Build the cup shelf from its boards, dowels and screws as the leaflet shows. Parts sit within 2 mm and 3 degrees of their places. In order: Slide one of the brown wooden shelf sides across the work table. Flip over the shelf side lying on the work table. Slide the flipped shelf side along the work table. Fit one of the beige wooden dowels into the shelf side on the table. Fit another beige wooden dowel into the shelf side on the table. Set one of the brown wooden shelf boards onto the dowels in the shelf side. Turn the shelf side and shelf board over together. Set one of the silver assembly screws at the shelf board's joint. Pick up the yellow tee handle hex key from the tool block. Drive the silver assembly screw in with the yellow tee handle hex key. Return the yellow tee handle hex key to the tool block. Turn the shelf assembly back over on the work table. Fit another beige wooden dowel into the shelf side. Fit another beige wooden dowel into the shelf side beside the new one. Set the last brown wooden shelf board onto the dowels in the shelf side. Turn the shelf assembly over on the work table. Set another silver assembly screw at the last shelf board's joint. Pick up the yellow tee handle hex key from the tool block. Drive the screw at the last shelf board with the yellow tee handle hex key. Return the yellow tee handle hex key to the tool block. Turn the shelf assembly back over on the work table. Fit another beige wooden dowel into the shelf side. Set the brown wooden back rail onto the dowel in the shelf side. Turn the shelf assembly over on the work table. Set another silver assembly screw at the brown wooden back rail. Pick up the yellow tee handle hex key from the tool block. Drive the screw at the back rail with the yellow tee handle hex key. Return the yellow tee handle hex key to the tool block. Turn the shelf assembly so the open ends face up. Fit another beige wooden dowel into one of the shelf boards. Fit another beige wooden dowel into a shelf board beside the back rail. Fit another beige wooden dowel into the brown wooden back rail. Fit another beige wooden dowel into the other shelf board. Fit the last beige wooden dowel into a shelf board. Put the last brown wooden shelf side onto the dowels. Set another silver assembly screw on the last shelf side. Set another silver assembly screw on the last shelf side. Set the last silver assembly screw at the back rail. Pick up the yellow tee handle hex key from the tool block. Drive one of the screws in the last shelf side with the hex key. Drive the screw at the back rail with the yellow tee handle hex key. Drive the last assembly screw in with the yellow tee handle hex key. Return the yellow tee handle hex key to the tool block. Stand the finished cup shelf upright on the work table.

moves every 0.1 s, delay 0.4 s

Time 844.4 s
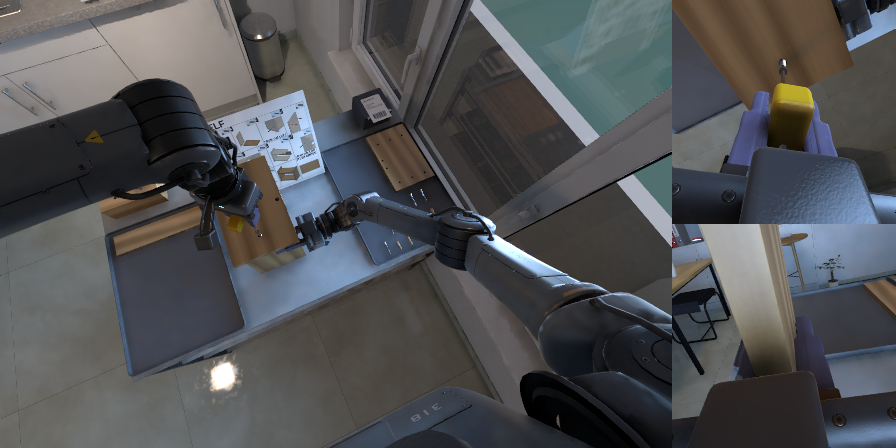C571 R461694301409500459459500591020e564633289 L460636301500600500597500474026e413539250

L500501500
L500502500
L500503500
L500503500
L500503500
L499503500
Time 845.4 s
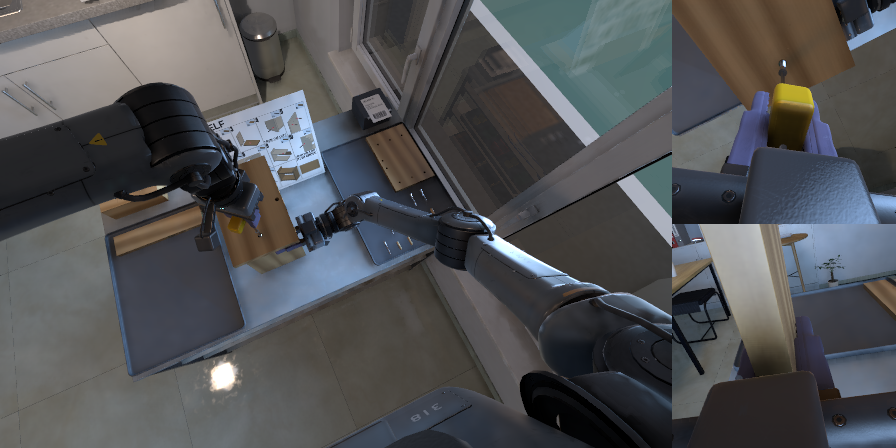C571 R461694301409500459459500591020e564633289 L460637301500600500596500473026e413539251

L501507500500503500500
L500508499500521500500
L500508498500541500500e504494500
L500508498500550500500
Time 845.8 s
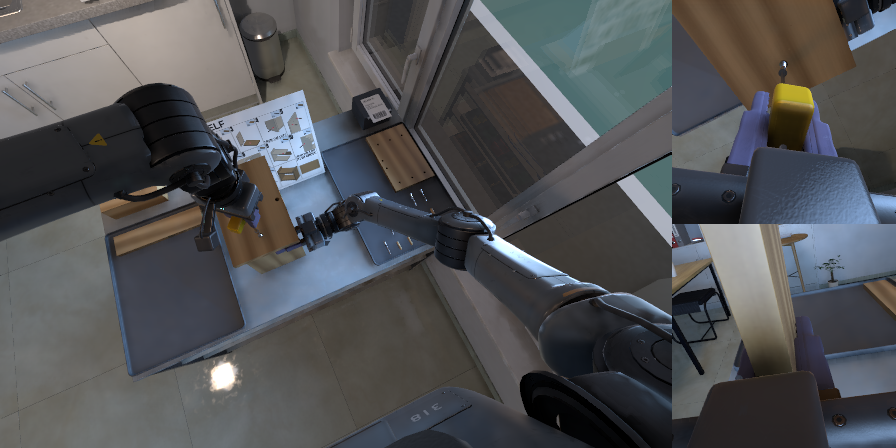C571 R461694301409500459459500591020e564634289 L459637301500600500596500473026e413540251

L500508498501552500500e507491500
L500508498501552500500
L500508498501552500500
L500508498501552500500e508491500
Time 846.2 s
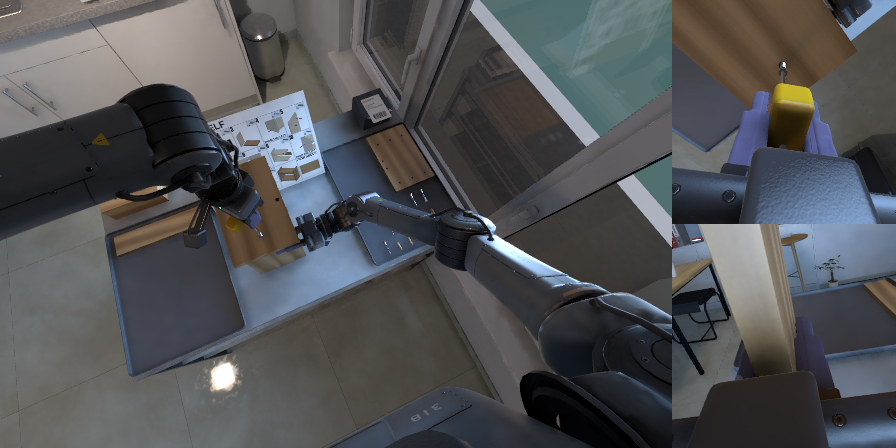C571 R459691304409500460460500591020e562631292 L458635304501600500583499444026e412535254

L500508498500552500500
L500508499500552499500
L499508499500552499500e502499501
L500508499500552500500e500502502
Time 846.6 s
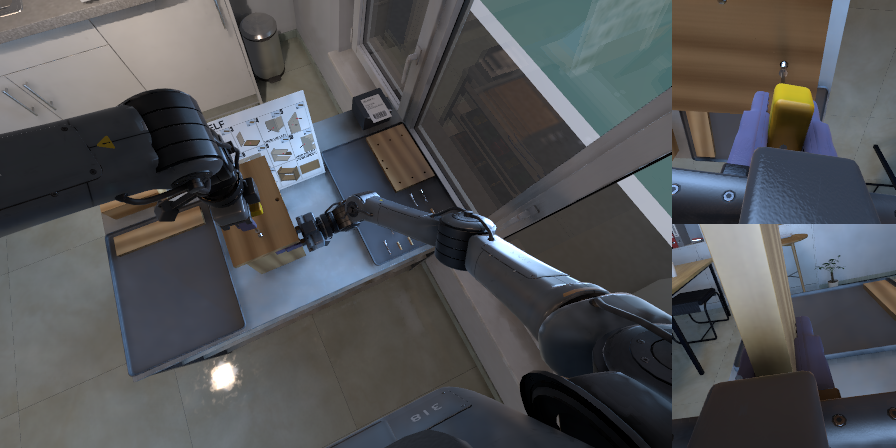C571 R459691304409500460460500591020e562631292 L457635304500600500520500402026e415530253

L500508499500552500500e499505502
L500508499500552500500
L500508499501553500500e498505502
L500509499501553499500
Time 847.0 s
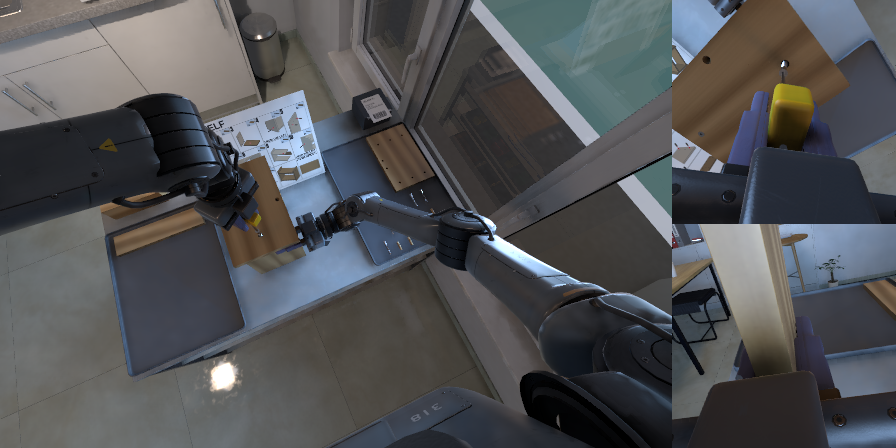C571 R459691304409500460460500591020e562630292 L457635304500600499445500416026e418525253

L500508499500552499500e498505502
L501509499500552500500
L501508500501552500500e499505502
L501508499501552499500
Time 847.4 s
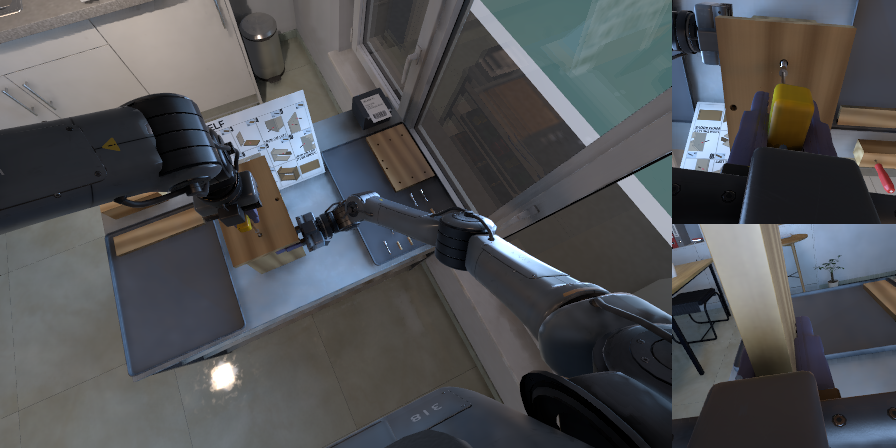C571 R459691304409499460460500591020e562630292 L457635304499600499402499480026e418525253

L501508499501552499500e497506502
L501508499501553500500
L501508500500553500500e499506503
L502508500500552499500
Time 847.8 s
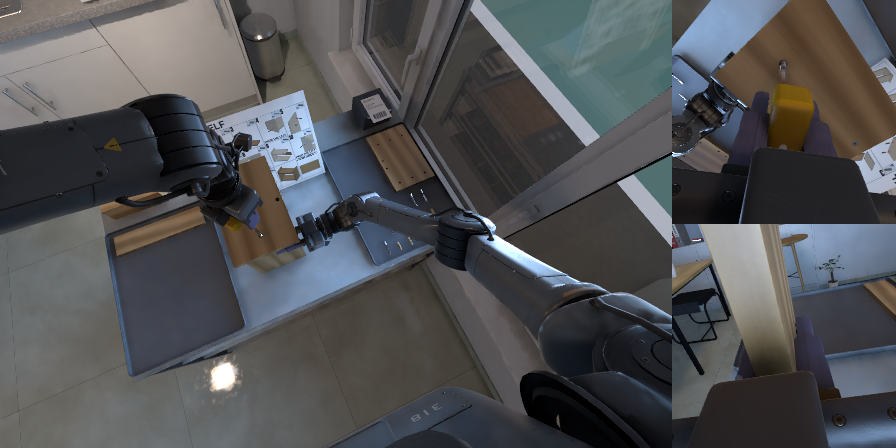C571 R459691304409499460460500591020e562631292 L457635304499600499416500555026e419525253

L501508499500552499500e498505502
L502509499501553499500
L502508499501549499500
L501508499501530500500
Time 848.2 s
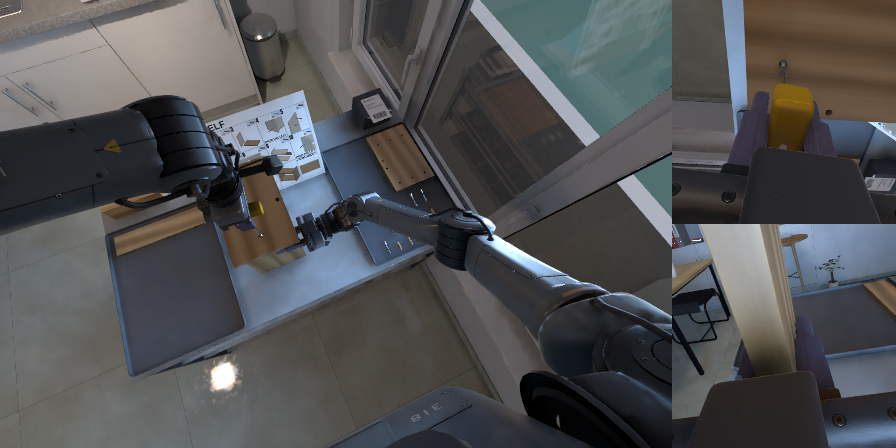C571 R459691304409499460460500591020e562631292 L457635304499600500480500598026e419525253

L501508499501511500500
hold
hold
L501508499500501499500
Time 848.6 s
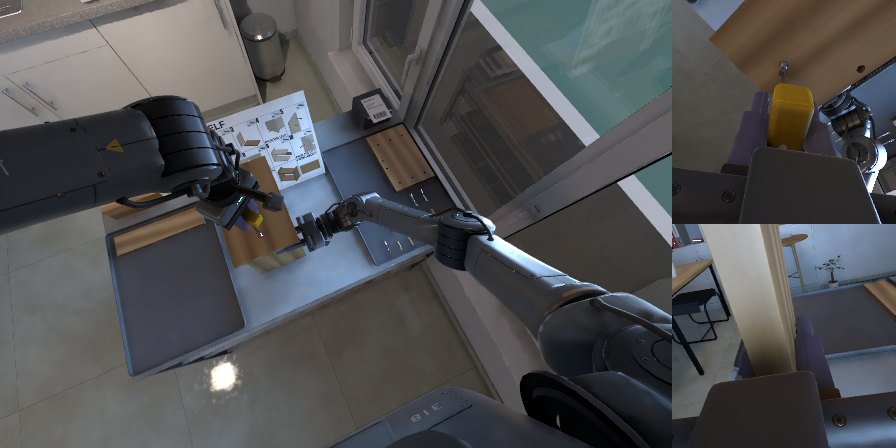C571 R459691304409499460460500591020e562631292 L457635304500600500553500585026e420524253

hold
hold
L501505499
L501502499501499500500
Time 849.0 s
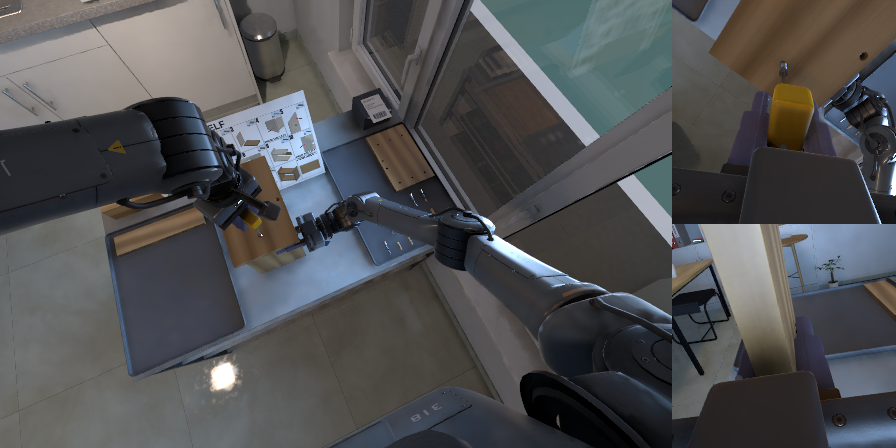C571 R459691304409499460460500591020e562631292 L457635304499600500560500580026e421523253

L501499500
L500497500500497499500
L500496500500478499500
L500498500500457500500
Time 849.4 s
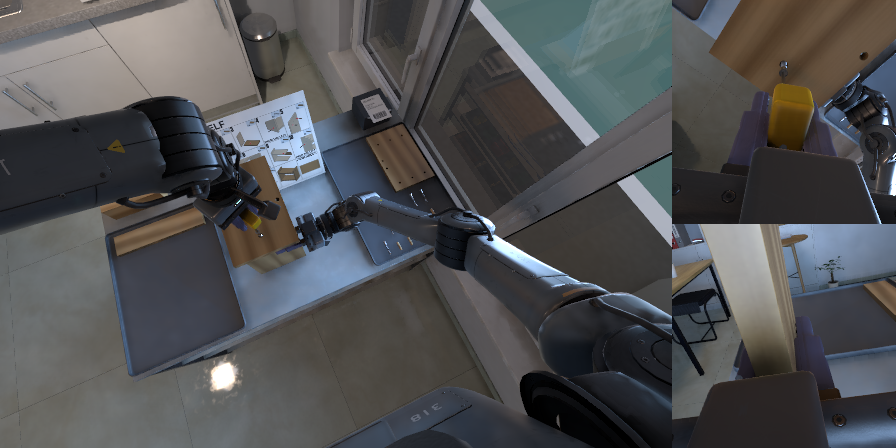C571 R459691304409499460460500591020e562631292 L457635304500600500560500580026e421523253

L500500500500449500500
L500500501500447500500
L500500500500447500500
L500500500500447500500e492511500
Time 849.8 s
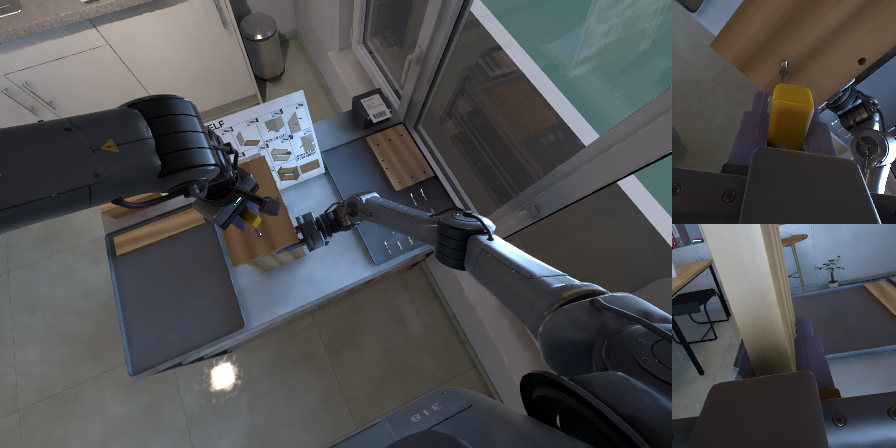C571 R461694301409499459459500591020e564633289 L459637301500600500547500588026e421526249

L500500500500447500500
L500500499500447500500
L500500499500448500500
L500500499500448500500e494510501
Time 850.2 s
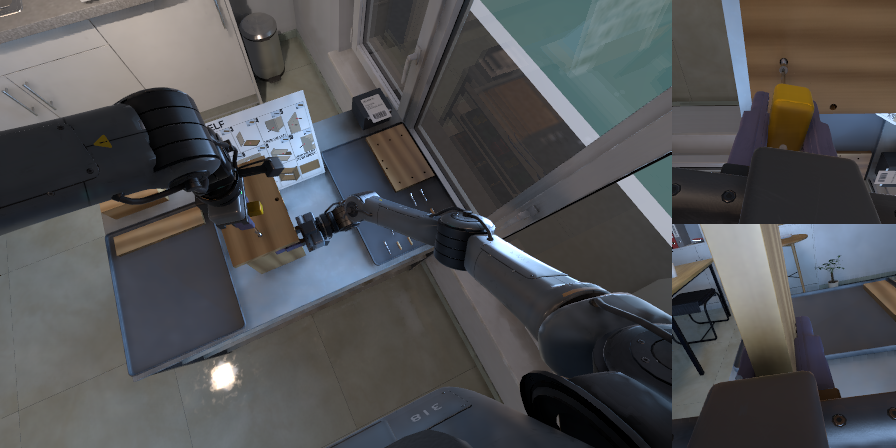C571 R461694301409499459459500591020e564633289 L459637301500600500468500595026e417533250

L500500499500447500500
L500500500500447500500
L500501500500447500500
L500500500500447501500e502500501
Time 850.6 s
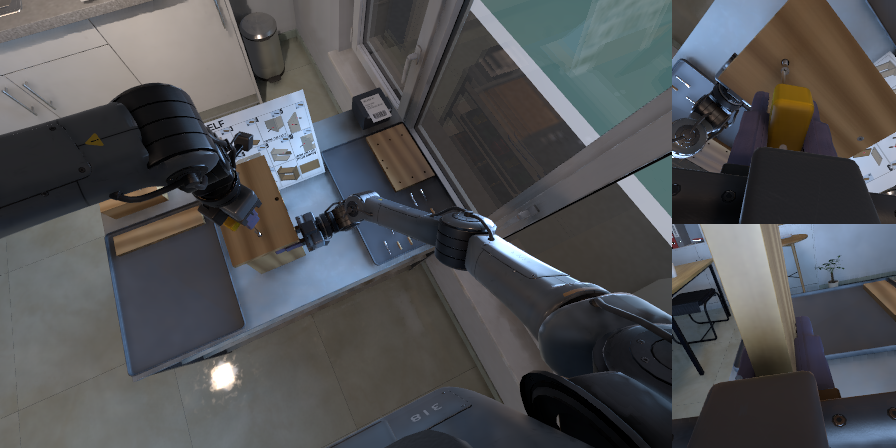C571 R461694301409499459459500591020e564634289 L459637301500600500409500542026e413538250

L501500500499447500500e503496501
L501500500500447500500e502497500
L500500500500447500500e500499500
L501499500500447500500
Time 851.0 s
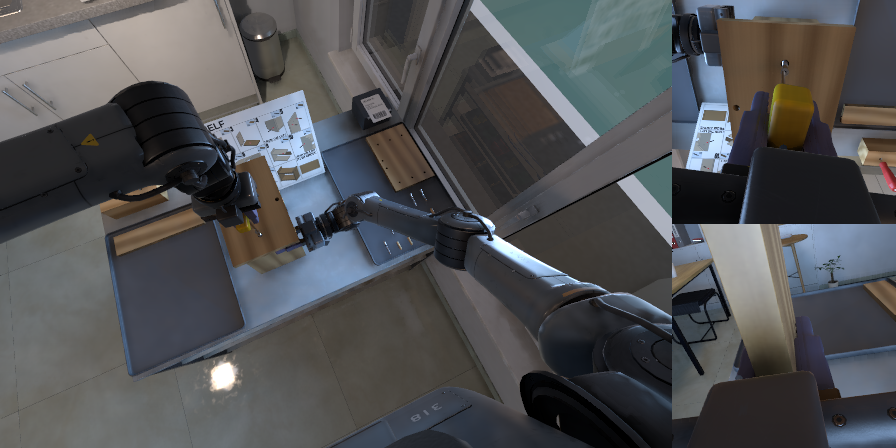C571 R461694301409499459459500591020e564634289 L459637301500600500407500463026e410543250

R500500500500500499500 L500500501500447500500e500500500
R500500500 L500501500500447500500e501498500
L500500500500447500500e501498500
L500500500500447500500e501499500
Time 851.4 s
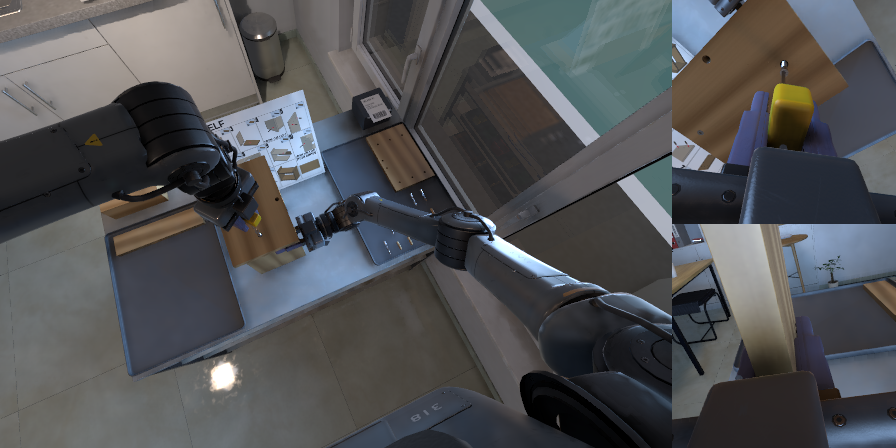C571 R461694301409499459459500591020e564633289 L459637300500600500464500407026e411542251

L500500501500447500500
L501500501500447499500e501500500
L500500500500447499500e501497500
L499499500500451500500
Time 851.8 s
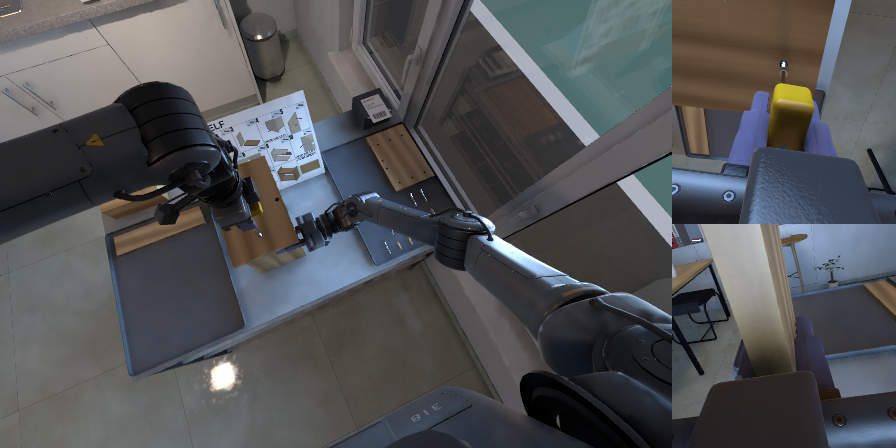C571 R459690300408499460460500592020e562629287 L457633299500600500543500410026e409538250

L500500501500469500500
hold
L500500500
L500500500500500500500
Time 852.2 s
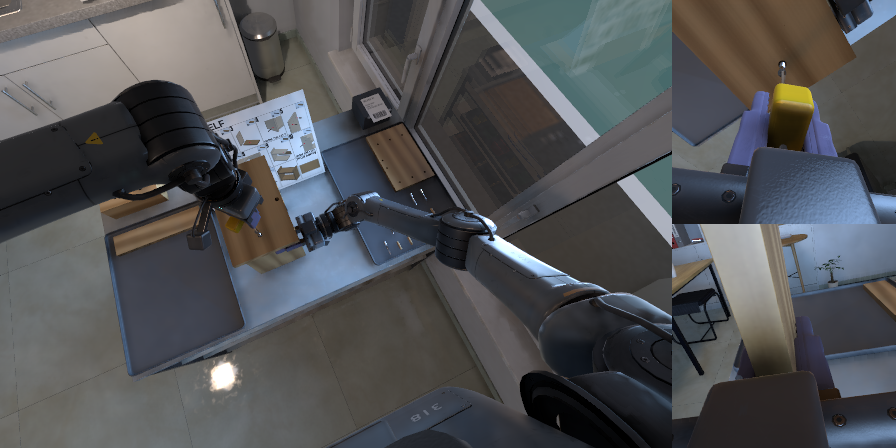C571 R461694301409499460460500591020e564633289 L460637301500600500595500470026e411542251

L500500500
hold
hold
hold
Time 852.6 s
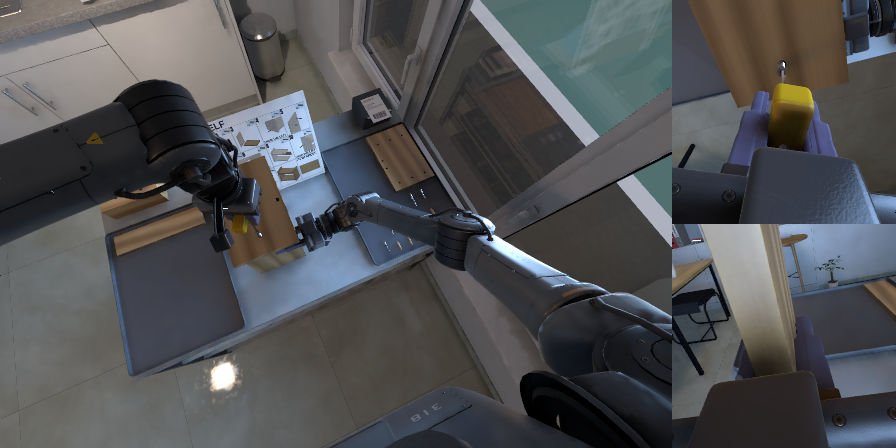C571 R459690300408499460460500592020e561629287 L457633300500600501600500497026e408540250

hold
hold
L500498500
L500496500
L499497499
L498499499
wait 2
L500500500
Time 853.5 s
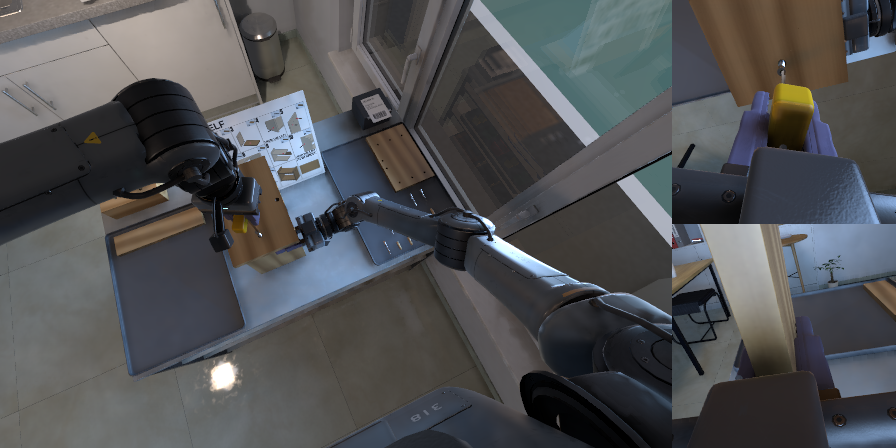C571 R459690300408499460460500592020e562629287 L457632300500600501600500497026e408539250

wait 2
L500500500500502500500
L501501500500504500500
L501502500
L500502500
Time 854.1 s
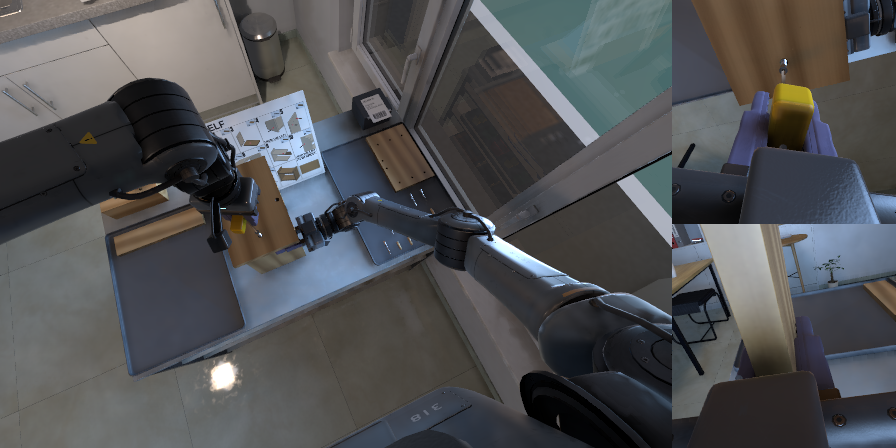C571 R459690300408499460460500592020e562629287 L457632299500600501600500497026e408539250

L500502500
L500503500
L500503500
L500504500
